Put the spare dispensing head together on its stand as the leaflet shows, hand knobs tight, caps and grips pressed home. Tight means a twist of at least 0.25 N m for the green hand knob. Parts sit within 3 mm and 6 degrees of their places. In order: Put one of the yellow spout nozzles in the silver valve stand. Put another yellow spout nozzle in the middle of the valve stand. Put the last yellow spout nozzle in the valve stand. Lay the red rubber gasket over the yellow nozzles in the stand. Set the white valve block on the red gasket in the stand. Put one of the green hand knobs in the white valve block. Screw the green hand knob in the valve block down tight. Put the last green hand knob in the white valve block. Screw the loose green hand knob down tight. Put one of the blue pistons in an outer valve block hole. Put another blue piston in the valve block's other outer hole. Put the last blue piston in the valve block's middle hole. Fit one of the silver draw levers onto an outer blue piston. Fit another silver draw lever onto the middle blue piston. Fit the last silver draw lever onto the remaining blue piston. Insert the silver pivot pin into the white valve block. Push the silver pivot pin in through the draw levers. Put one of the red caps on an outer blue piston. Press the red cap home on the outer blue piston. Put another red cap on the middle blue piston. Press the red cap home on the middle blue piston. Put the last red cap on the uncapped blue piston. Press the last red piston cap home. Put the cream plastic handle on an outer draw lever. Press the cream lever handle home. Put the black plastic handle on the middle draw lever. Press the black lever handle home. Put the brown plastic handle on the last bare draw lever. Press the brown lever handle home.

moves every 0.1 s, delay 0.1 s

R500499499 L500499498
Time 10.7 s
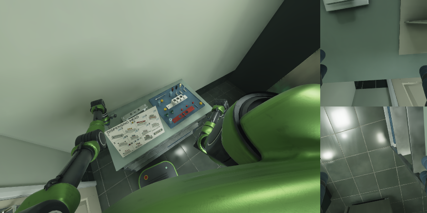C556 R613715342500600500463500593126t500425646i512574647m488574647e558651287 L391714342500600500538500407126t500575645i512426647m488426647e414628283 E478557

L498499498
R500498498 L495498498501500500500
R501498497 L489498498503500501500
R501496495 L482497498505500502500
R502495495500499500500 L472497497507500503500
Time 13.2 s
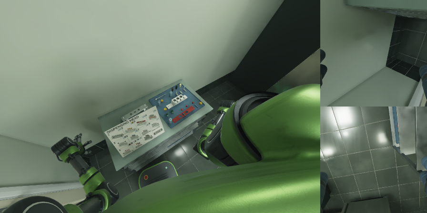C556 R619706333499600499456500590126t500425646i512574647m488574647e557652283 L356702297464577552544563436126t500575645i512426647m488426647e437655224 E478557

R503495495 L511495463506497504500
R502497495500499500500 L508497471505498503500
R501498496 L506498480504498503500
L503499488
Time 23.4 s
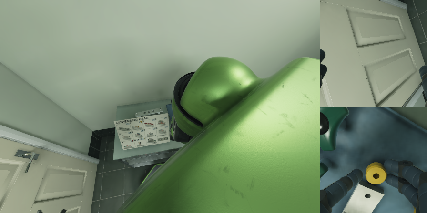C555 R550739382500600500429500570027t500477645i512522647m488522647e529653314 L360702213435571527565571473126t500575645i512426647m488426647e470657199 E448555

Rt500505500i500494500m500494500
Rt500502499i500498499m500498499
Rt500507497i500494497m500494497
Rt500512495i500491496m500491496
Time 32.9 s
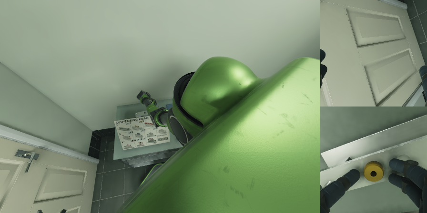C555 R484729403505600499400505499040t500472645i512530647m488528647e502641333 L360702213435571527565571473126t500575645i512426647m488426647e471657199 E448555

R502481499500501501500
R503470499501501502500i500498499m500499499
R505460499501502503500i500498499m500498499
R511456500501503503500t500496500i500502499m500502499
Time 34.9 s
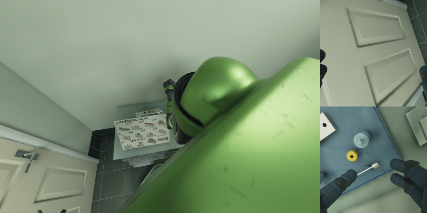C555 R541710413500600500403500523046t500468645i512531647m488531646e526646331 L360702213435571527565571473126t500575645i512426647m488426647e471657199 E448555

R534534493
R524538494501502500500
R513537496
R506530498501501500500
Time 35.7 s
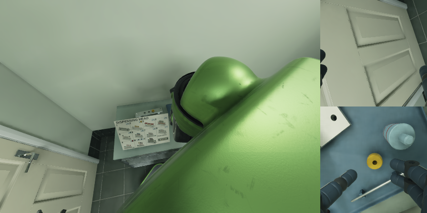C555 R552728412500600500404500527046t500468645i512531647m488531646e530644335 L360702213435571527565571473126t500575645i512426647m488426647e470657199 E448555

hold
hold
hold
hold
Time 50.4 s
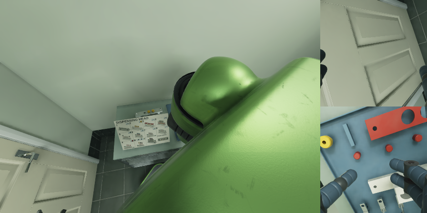C555 R624714372500600500400500499046t500468645i512531647m488531646e549652310 L360702213435571527565571473126t500575645i512426647m488426647e470657199 E448555

R557518481
R553519483
R540522487
R525525491
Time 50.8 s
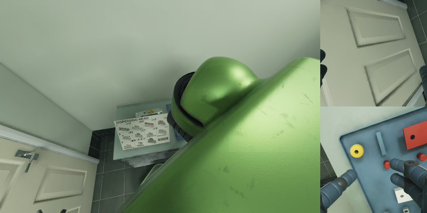C555 R642720366499600500400499499046t500468645i512531647m488531646e560647314 L360702213435571527565571473126t500575645i512426647m488426647e470657199 E448555

R512523495
R504517498
R500509499
hold
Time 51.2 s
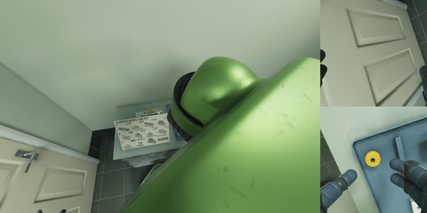C555 R647727361500600500400500499046t500468645i512531647m488531646e564644311 L360701208434571527565571473126t500575645i512426647m488426647e470656194 E448555

hold
hold
hold
hold
hold
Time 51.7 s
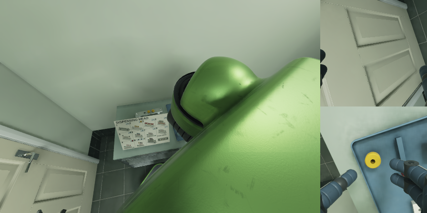C555 R647728365500600500400500499046t500468645i512531647m488531646e564644316 L360702213435571527565571473126t500575645i512426647m488426647e470657199 E448555

hold
R499499499
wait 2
R500501500
R500503500
R500505499
R500508498
R500511498
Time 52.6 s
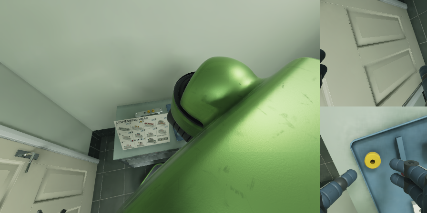C555 R647729365500600500400500499046t500468645i512531647m488531646e565644316 L360702213435571527565571473126t500575645i512426647m488426647e470657199 E448555

R501515498
R501517497
R501517497
R500516497
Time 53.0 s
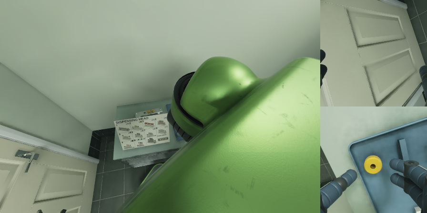C555 R647734365500600500400500499046t500468645i512531647m488531646e567642318 L360702213435571527565571473126t500575645i512426647m488426647e470657199 E448555

R500513498
R500509499
R500505499
hold
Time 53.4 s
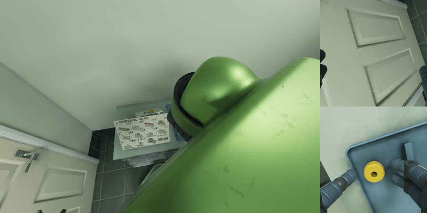C555 R647739364500600500400500499046t500468645i512531647m488531646e570640320 L359702213434571527565571473126t500575645i512426647m488426647e470657199 E448555

hold
hold
Rt500505500i500494500m500495500
hold
Rt500505500i500494500m500495500
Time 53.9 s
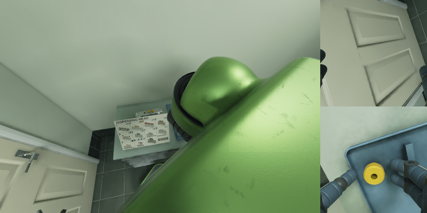C555 R647739364500600500400500499042t500470645i512528647m488529646e570640320 L359702213434571527565571473126t500575645i512426647m488426647e470657199 E448555

Rt500505500i500494500m500495500
Rt500505500i500494500m500495500
Rt500505500i500494500m500495500
Rt500505500i500494500m500495500
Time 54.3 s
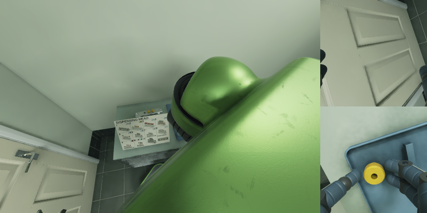C555 R647739364500600500400500499029t500476645i512521647m488523646e570640320 L360702213434571527565571473126t500575645i512426647m488426647e470657199 E448555

Rt500505500i500494500m500495500
Rt500500501i500499499m500495500
Rt500499500i500499499m500495500
Rt500505498i500495498m500498499
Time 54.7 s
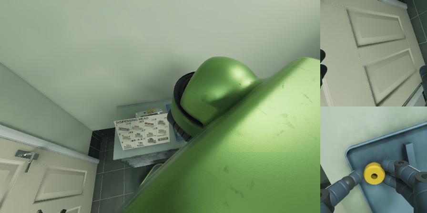C555 R647739364500600500400500499023t500478646i512518647m488519647e570640320 L360702213435571527565571473126t500575645i512426647m488426647e470657199 E448555

Rt500510496i500492498m500496498
Rt500512496i500491498m500496498
Rm500494498
Rt500509497
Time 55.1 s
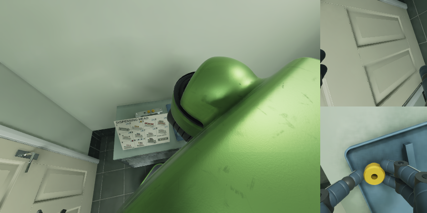C555 R647739364500600500400500499021t500480645i512517647m488519646e570640320 L360702213435571527565571473126t500575645i512426647m488426647e470657199 E448555

Ri500491497
hold
R500496499
R500490499
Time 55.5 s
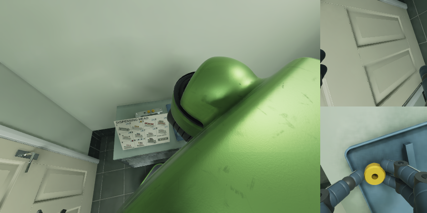C555 R647739364500600500400500499021t500480645i512517647m488519646e570640320 L360702213435571527565571473126t500575645i512426647m488426647e470657199 E448555

R500480499
R499470498
R497459498
R494450499
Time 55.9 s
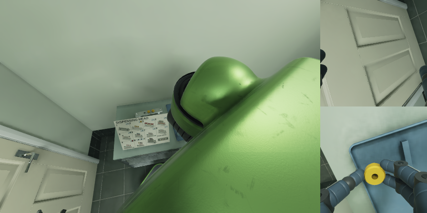C555 R647730360500600500400500499021t500480645i512517647m488519646e565643311 L360701208434571527565571473126t500575645i512426647m488426647e470656194 E448555

R484448504t500510497i500490496m500492497
R471452510t500511496i500489496m500491497
R457464515t500512496i500488496m500490497
R447476519
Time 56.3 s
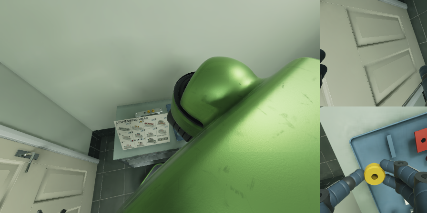C555 R640716367501600500400501499020t500480645i512517647m488518646e556649312 L360702213434571527565571473126t500575645i512426647m488426647e470657199 E448555

R442486519
R441490519i500489496
R440491518
R440491517
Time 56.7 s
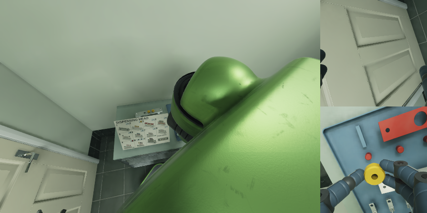C555 R621711373501600500400501499020t500480645i512517647m488518646e546653309 L360702213435571527565571473126t500575645i512426647m488426647e470657199 E448555

R441492518
R443493518
R442495519
R441497519500501501500
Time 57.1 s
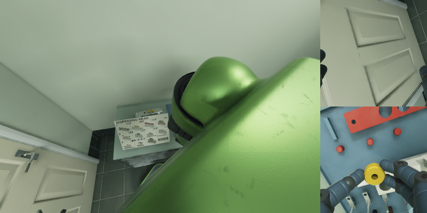C555 R602709379501600500400501499020t500480645i512517647m488518646e538655306 L360702213435571527565571473126t500575645i512426647m488426647e470657199 E448555

R439498519
R439499517500502500500
R439500516500502500500
R440500516500502500500t500510497i500490497m500492497
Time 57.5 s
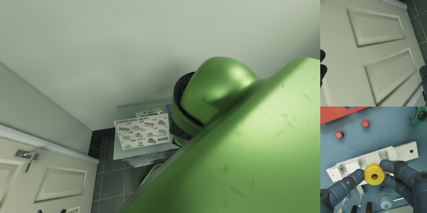C555 R582709385501600500400501501020t500480645i512517647m488518646e533655305 L360702213435571527565571473126t500575645i512426647m488426647e470657199 E448555

R440500518500502501500t500511497m500491497
R440500518500502501500t500510497m500492497
R440500518500502501500t500509497i500492497m500493497
R440499517500502501500t500510497i500491497m500492497
